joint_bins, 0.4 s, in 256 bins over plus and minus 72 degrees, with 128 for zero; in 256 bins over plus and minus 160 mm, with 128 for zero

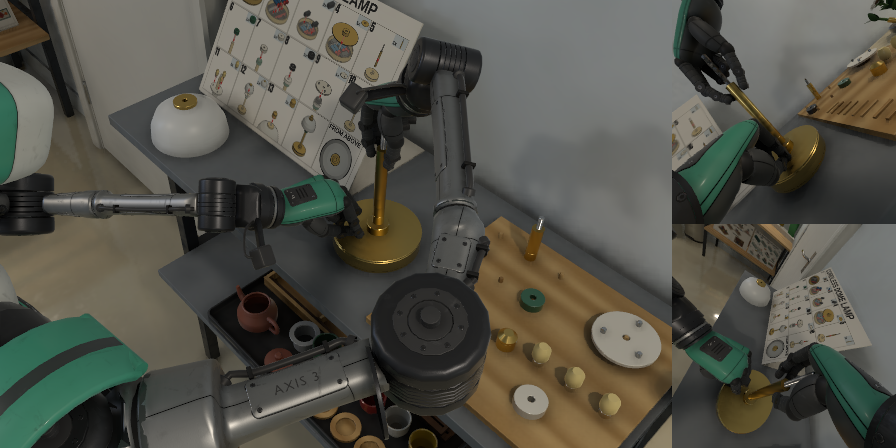R joints 110 40 -86 77 110 -68 -27, 603 -115 162, 1 -2 -100, 45 89 -1, 19, tips 15 30 124, 25 65 126, 6 63 125, -10 43 57, -22 42 52. L joints 54 20 -62 106 3 -56 49, 563 -94 21, 45 -24 -86, -76 40 -51, 0, tips 11 -52 119, 17 -57 127, 6 -44 69, -10 -42 61, -21 -40 56. Torso joints 199. Base. Camera -13 -540 770, 55 45 -71, 64 -77 1

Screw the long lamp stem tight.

124 94 139 67 142 77 44 49 128 128 128 128 127 128 128 128 128 128 126 133 128 128 130 128 128 128 128 128 128 128 1 128 128 128 128 128 128 128 128 128 128 128 128 128 128 128 128 128 128 128
